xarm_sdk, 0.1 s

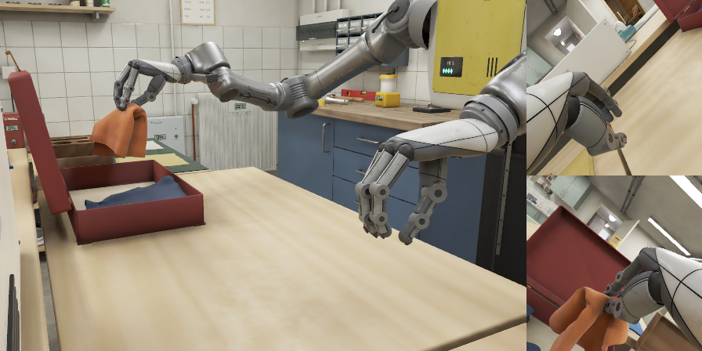R 752 -360 218, 63 5 -78, 77 13 63, 0, tips 17 40 134, 27 54 136, 3 52 136, -11 50 131. L 533 312 123, 34 2 -94, -93 18 -33, 26, tips 15 -30 134, 25 -72 135, 6 -72 135, -11 -72 132. Base. Camera 867 747 311, -36 -90 -23, -93 37 -1
right.set_servo_cartesian([751.7, -360.3, 218.0, 140.9, 2.5, 97.6])
right.set_gripper_position(0)
right.move_thumb(16.7, 39.6, 134.4)
right.move_index(27.1, 54.0, 135.7)
right.move_middle(2.7, 52.3, 135.8)
right.move_ring(-11.3, 50.1, 131.0)
left.set_servo_cartesian([533.2, 311.6, 123.4, -160.7, 4.9, -99.5])
left.set_gripper_position(214)
left.move_thumb(15.1, -29.5, 134.0)
left.move_index(24.6, -71.5, 135.2)
left.move_middle(6.2, -72.3, 135.0)
left.move_ring(-11.3, -72.1, 131.6)
base.move(0.0, 0.0, 0.0)

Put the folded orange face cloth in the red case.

right.set_servo_cartesian([768.4, -384.5, 213.1, 138.5, 0.9, 95.5])
right.move_thumb(21.4, 78.7, 113.7)
right.move_index(17.8, 30.0, 123.4)
right.move_middle(5.7, 40.0, 128.9)
right.move_ring(-11.3, 51.6, 131.6)
left.set_servo_cartesian([533.2, 311.9, 123.4, -160.7, 4.8, -99.5])
left.move_thumb(15.2, -28.8, 133.7)
left.move_index(24.6, -72.1, 135.3)
left.move_middle(6.2, -72.1, 134.9)
